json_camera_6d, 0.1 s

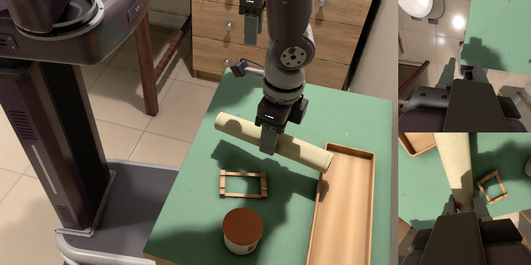R 140 14 769, 0 67 74, -48 65 -59, 36. L 127 -232 933, 5 69 73, -32 70 -64, 40. Base. Camera 651, 0 -67 -74
{"right": {"position": [0.140, 0.014, 0.769], "rotation": [0.878, 0.353, -0.324, -0.479, 0.653, -0.587], "gripper": 0.036}, "left": {"position": [0.127, -0.232, 0.933], "rotation": [0.946, 0.200, -0.257, -0.321, 0.699, -0.639], "gripper": 0.040}, "base": [0.000, 0.000, 0.000]}

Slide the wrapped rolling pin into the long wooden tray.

{"right": {"position": [0.151, 0.018, 0.760], "rotation": [0.797, 0.446, -0.407, -0.603, 0.593, -0.533], "gripper": 0.033}, "left": {"position": [0.127, -0.232, 0.933], "rotation": [0.946, 0.200, -0.257, -0.321, 0.699, -0.639], "gripper": 0.040}, "base": [0.000, 0.000, 0.000]}
